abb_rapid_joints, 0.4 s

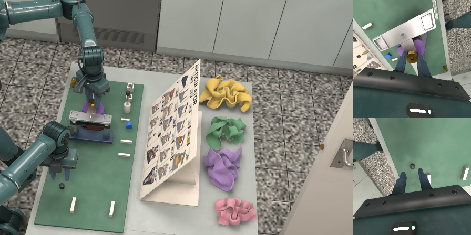R joints 82 56 -84 120 -94 92 -28, 390 -219 73, 0 0 -100, 100 1 0, 32. L joints 92 24 -85 96 -88 95 -54, 452 56 133, 1 -1 -100, -80 59 -1, 27. Torso joints 384. Base. Camera 672 -1226 1543, 4 66 -75, 99 6 10
T_ROB_R: MoveAbsJ [81.9,56.5,-84.1,119.7,-94.5,91.6,-27.7], vmax, fine, tool0;
T_ROB_R: g_MoveTo 32.2;
T_ROB_L: MoveAbsJ [92.0,23.9,-84.9,96.1,-87.9,95.0,-54.1], vmax, fine, tool0;
T_ROB_L: g_MoveTo 27.2;
Set_torso [383.5];
Set_base [0.0,0.0,0.0];

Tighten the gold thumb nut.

T_ROB_R: MoveAbsJ [82.0,56.5,-84.0,119.7,-94.4,91.7,-27.7], vmax, fine, tool0;
T_ROB_L: MoveAbsJ [92.0,24.0,-84.9,96.3,-88.0,95.0,-54.0], vmax, fine, tool0;
T_ROB_L: g_MoveTo 0.0;
Set_base [-0.1,-0.2,0.0];
